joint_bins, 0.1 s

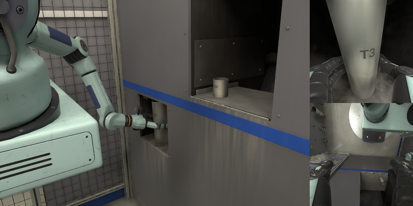R joints -25 -10 -3 107 -55 111 -103, 361 -250 755, 0 0 -100, 0 100 0, 152, tips 0 -92 177, 15 90 178, -15 90 178. L joints 49 85 8 84 -29 -73 93, 704 417 112, 97 -8 -25, -8 -100 1, 76, tips 0 50 176, 15 -48 178, -15 -49 178. Torso joints 530. Camera 92 -584 559, 48 83 -28, 86 -51 -5

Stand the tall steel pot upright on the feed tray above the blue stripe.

128 128 128 128 128 128 128 255 128 128 128 128 128 128 128 128 128 128 128 128 129 128 128 128 103 128 128 128 128 128 128 128 128 128 128
